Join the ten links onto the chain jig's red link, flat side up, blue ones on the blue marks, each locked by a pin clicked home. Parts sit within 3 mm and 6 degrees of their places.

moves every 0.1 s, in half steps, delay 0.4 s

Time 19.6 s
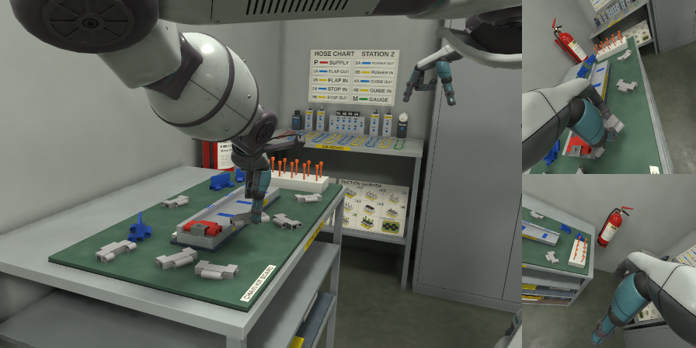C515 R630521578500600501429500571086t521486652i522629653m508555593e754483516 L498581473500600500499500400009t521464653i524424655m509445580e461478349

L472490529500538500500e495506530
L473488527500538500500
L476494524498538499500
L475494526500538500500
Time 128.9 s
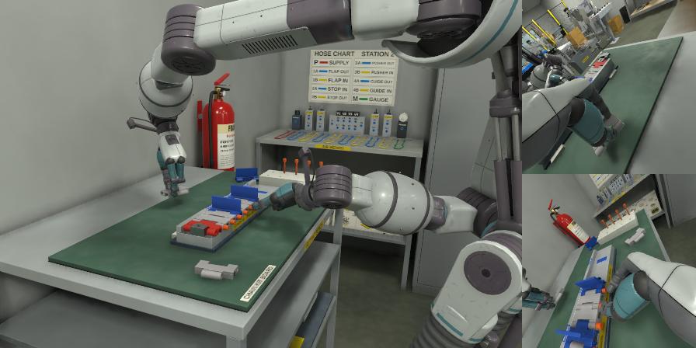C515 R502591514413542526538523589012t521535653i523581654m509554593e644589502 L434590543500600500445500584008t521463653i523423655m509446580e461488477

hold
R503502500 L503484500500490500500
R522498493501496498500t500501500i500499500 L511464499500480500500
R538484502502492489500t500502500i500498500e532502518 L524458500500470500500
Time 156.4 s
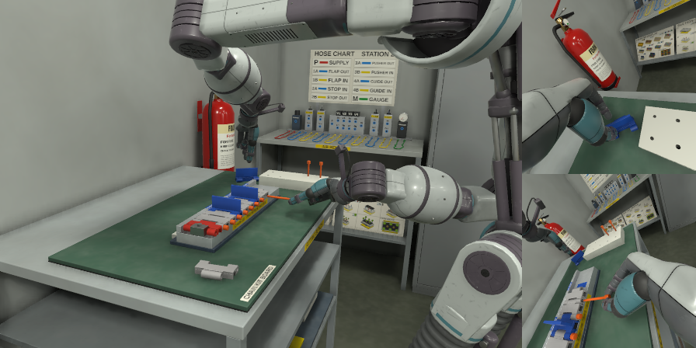C515 R526592531414543527539523589000t521543653i524570655m509556579e668587519 L488580615499600501536501407009t521463654i523421655m508446593e465481488

R467500513t501507498i501493498e468500509 L501500498502500501500
R476500509t500502499i500498499e476500506
R488500505t500499500i500501500
hold
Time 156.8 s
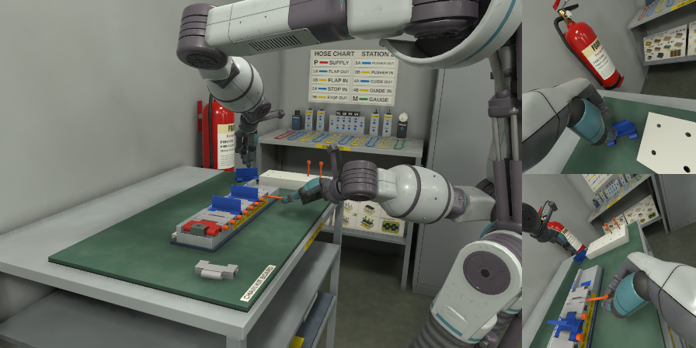C515 R522592533414543527539523589000t522543653i524570655m509556579e664587519 L487585618499600503541503409009t521463654i523421655m508446593e467485490

R496502502t501499500i500501500
R500502500t501499500i500501500
Rt501497500i500503500
R504500498t500493500i499509499m500499503 L500500500
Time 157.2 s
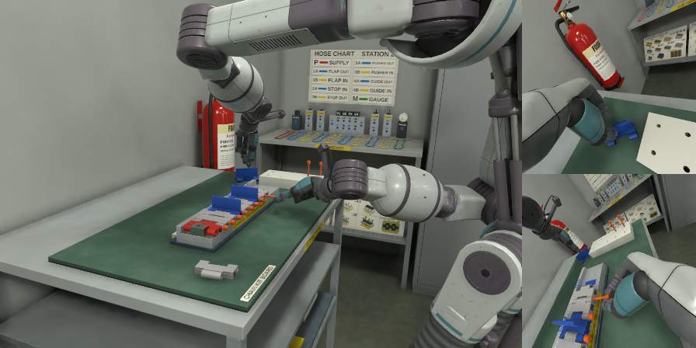C515 R516592535414543527539523589001t521542653i524571655m509556579e659587520 L487585618498600504541504409009t521463654i523421655m508446593e467485490

R508500497t500493501i499508500m500499504
R530502487m500499509
R550502480t499499500m500499505e545498494
R540500485m500500503
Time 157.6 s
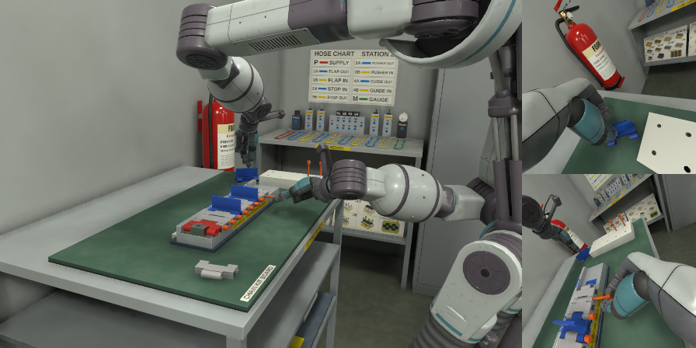C515 R515592535414543527539523589003t522541653i524573655m509556579e659587520 L487585618499600504541504409009t521463654i523421655m508446593e467485490

Rm500500503
Rm500501504
Rm500500503
Rm500500503
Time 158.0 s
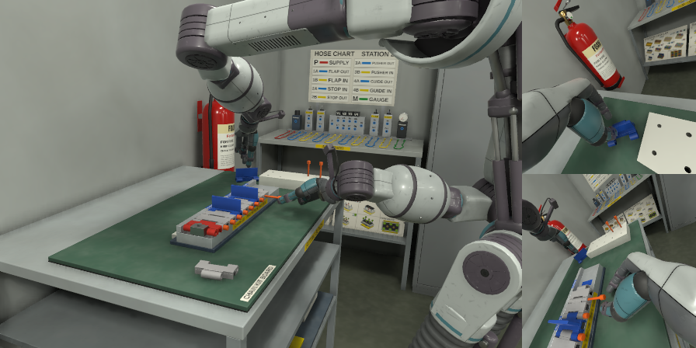C515 R521592533414543527539523589013t522534653i523581655m509555586e664587519 L487585618499600504541504409009t521463654i523421655m508446593e467485490

hold
R498496490m500500502 L500510500
R489492477502498501500m500500502 L500534500500502500500
R483490471500496503500 L500548500t500495499i500502500
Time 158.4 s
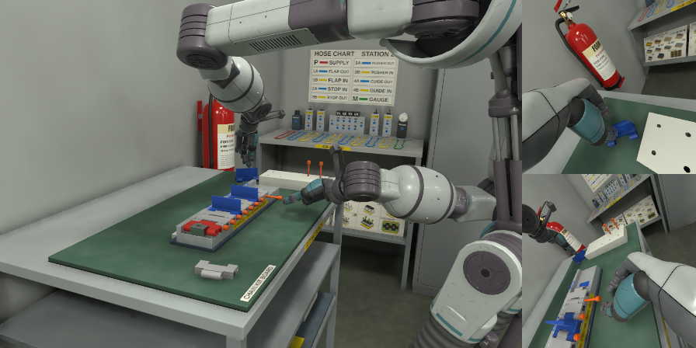C515 R523592532414543527539523589012t521535653i523581655m509555590e666587519 L487585618499600504541504409009t521463654i523421655m508446593e467485490

R480492483 L500544500t500494500i500504501
R479494497502498501500 L499524502i500504500
R476500506e478498510 L500514500t500496500i501505500
R472502510e474498512 Lt500495500i501507500
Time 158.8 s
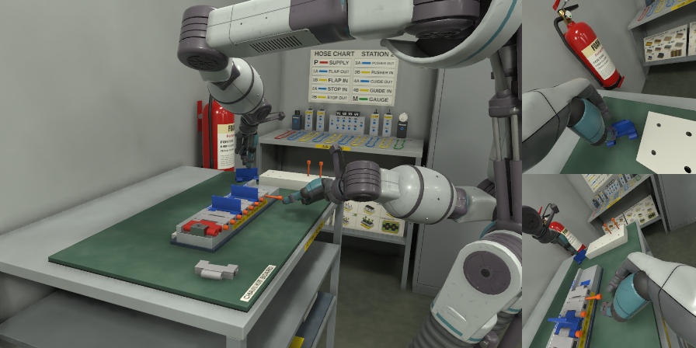C515 R522591530413542526538523589012t521535653i523581655m509555592e665587518 L487588619499600504541504409009t521463654i523421655m508446593e468487490

R466500515e468500509 L502500501t500495500i501505500
R456502520e464500508 Lt500495500i501506500e500494503
R453502520e464500508 L497504500t500499500i500505500
R457500518e466498508 Lt500497498i500506498m500500499
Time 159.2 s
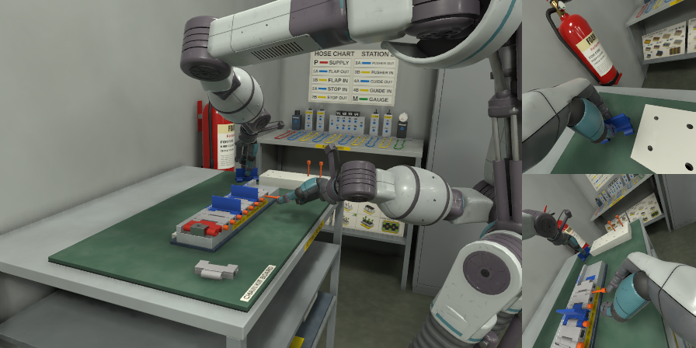C515 R518590528413541525537523590012t521535653i523581655m509554593e661588517 L487594618499600503541504409001t522457653i524425655m508446593e469492491

R464500514i500501500e472498507 L500500500t501493497i501509496m500500496
R472500510e479498508 L500494500t501489496i501509496
L499486502t501490497m500500496
L497466500i501509497m500500496
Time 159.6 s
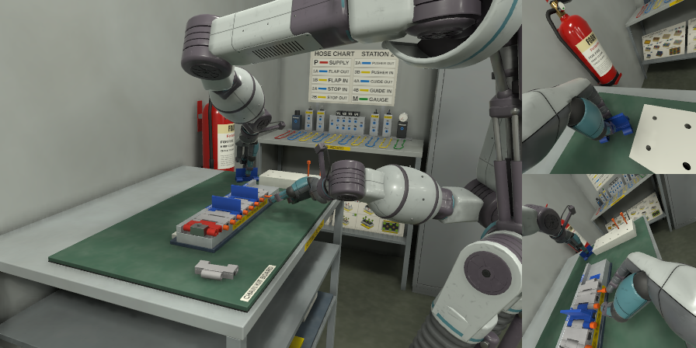C515 R513590530413541526538523590012t521535653i523581655m509554593e655588518 L488594618498600504541504409000t521453654i525430656m508446593e469491491

R483500507 L497432500m500500496
L494426500m500500496e487452491
L496458502m500500496
hold
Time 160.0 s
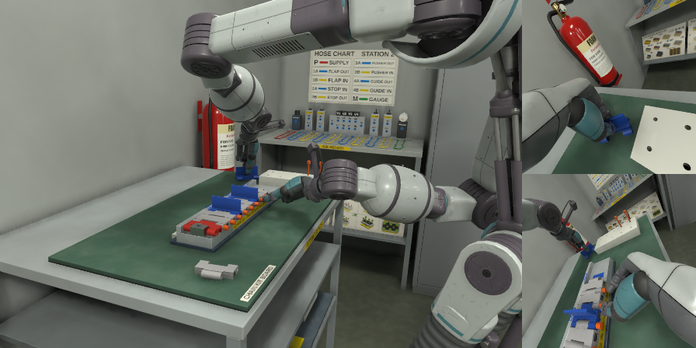C515 R509591532413542526538523590012t521535653i523581655m509555593e651588518 L488592618498600504540504409000t521453653i525432655m508446589e469490491

Lm500500496
hold
hold
Lm500499498
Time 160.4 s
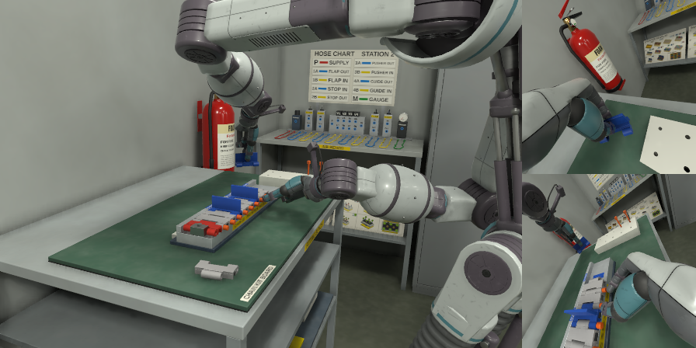C515 R509590532413542527538523589013t521535653i523581655m509555593e651587518 L487580618498600504541505409000t521453653i525432655m508446584e466483489

L494506500
hold
Ri500500501
hold
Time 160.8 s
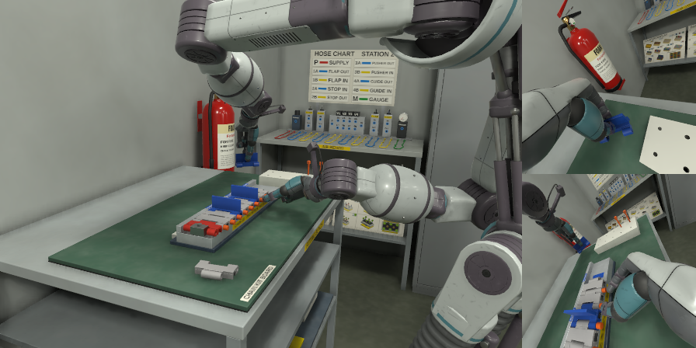C515 R509591532413542527538523589012t521535653i523581655m509555593e651588518 L487580619498600504541504409000t521453653i525432655m508446580e466483490

hold
R503500500 L502490483500510500500
R522498493500494500500t500501500i500498500 L509480463500522500500
R540486497502490489500i500496499e538494523 L516476437500530500500e466468441
R549468505506486478500t501505499i501493498m500500498e534490540 L526480416498536499500e463466430
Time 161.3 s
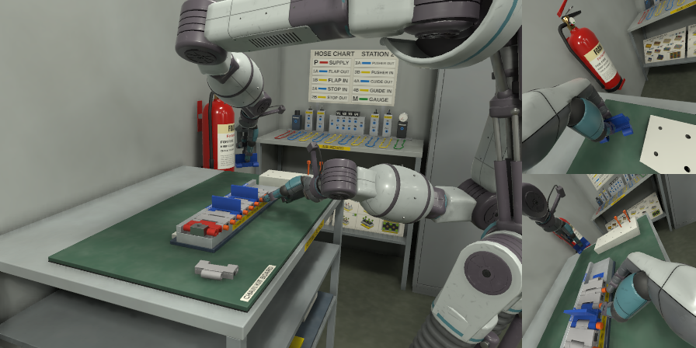C515 R509590532413542527538523589012t521535653i523581655m509555593e651588518 L487581618498600504541504409000t521453653i525432655m508445579e466483489

R543460524508482473500t500500501i500499500m499500500e522484557 L529480406498538499500e461464420
R532470536506480468500t500499500i500499500e514482563 L529488400498538499500e465468419
R522476548506480468500t500502500i500498500m500500499e504478568 L529490398500538497500e469464420
R518478553508482467500t500501500i500502500m500500501e500476569 L529490398500540497500e474460424
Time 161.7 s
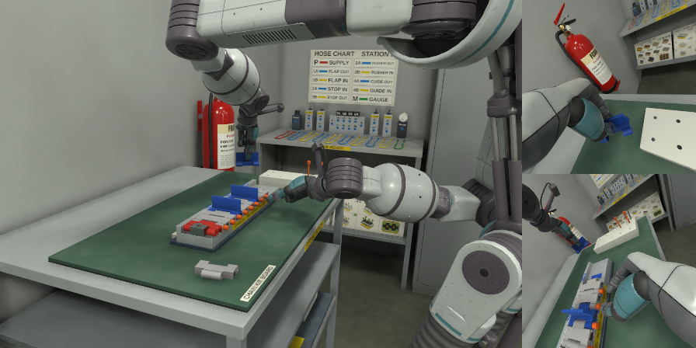C515 R512590531414544524536522591011t521536653i523579655m509555593e656587519 L489578612499600504529504404000t521453653i525432655m508445579e462480483

R518478553508482467500e497474570 L529490398498540499500e478456431
R519480554508480467500m500500501e496470571 L530492399498538499500e485452439
R518478558506480468500t500499500e496468571 L528498402497538497500e489454445
R517480560506482468500e495464570 L524506409497536497500e491478444
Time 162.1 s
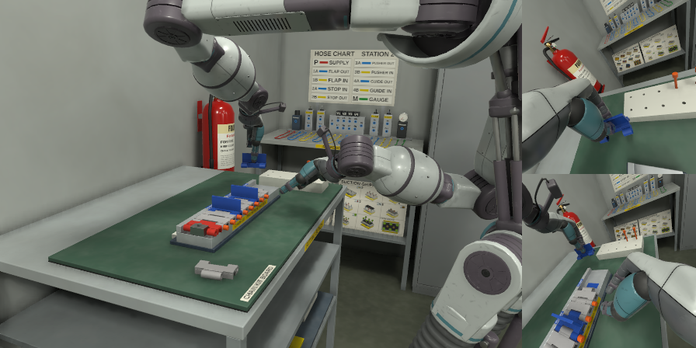C515 R520584538422561516527510596009t521537653i524577655m508554593e659584532 L495575591499600504502504400000t521453653i525432655m508445579e455473466

R515482559508482467500e492462570 L514520432497526497500e493502457
R512482559508480467500e492460570 L506528457e496510475
R514484560508480467500e492460567 L502522480498504499500
R514482563506482468500e491458564
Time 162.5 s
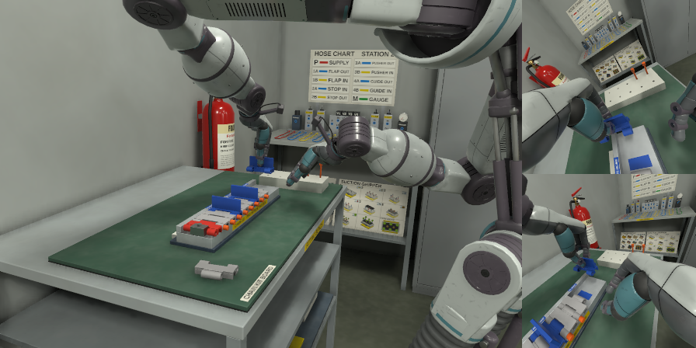C515 R524581547434575511517500599009t521538653i524579655m508555593e659578546 L501574573500600505478505403000t521453653i525432655m508445579e452465452

R515482561506482468500e491454562
R514482560506482468500e493452560
R515484559508480467500 L501500498498500499500
R514484557508480467500
